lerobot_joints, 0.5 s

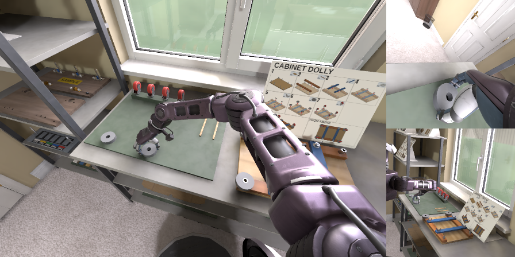R joints 82 16 -108 71 120 -40 -53, 515 62 22, 0 0 -100, -1 100 0, 52, tips 13 7 105, 20 72 105, 5 71 105, -8 33 49, -18 33 44. Torso joints 582. Base. Head -15 49. Camera 127 -21 560, 63 -17 -75, -26 -97 0
{"j1.pos": 81.6, "j2.pos": 15.9, "j3.pos": -108.2, "j4.pos": 70.9, "j5.pos": 119.8, "j6.pos": -40.2, "j7.pos": -52.9, "grip.pos": 65, "thumb_x.pos": 12.9, "thumb_y.pos": 6.8, "thumb_z.pos": 104.6, "index_x.pos": 20.3, "index_y.pos": 71.6, "index_z.pos": 105.3, "middle_x.pos": 5.3, "middle_y.pos": 71.4, "middle_z.pos": 105.1, "ring_x.pos": -8.2, "ring_y.pos": 33.3, "ring_z.pos": 48.6, "little_x.pos": -18.0, "little_y.pos": 33.1, "little_z.pos": 43.7, "t1.pos": 581.6, "forward.pos": 0.0, "left.pos": 0.0, "turn_left.pos": 0.0, "pan.pos": -15.0, "tilt.pos": 48.9}

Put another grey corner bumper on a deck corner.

{"j1.pos": 86.8, "j2.pos": 21.2, "j3.pos": -108.2, "j4.pos": 79.3, "j5.pos": 119.2, "j6.pos": -41.4, "j7.pos": -48.7, "grip.pos": 46, "thumb_x.pos": 13.7, "thumb_y.pos": 31.2, "thumb_z.pos": 101.1, "index_x.pos": 19.0, "index_y.pos": 58.3, "index_z.pos": 104.2, "middle_x.pos": 5.3, "middle_y.pos": 58.4, "middle_z.pos": 102.8, "ring_x.pos": -8.2, "ring_y.pos": 34.3, "ring_z.pos": 47.7, "little_x.pos": -18.0, "little_y.pos": 34.1, "little_z.pos": 42.8, "t1.pos": 581.0, "forward.pos": -0.1, "left.pos": -0.1, "turn_left.pos": 0.0, "pan.pos": -14.9, "tilt.pos": 48.9}
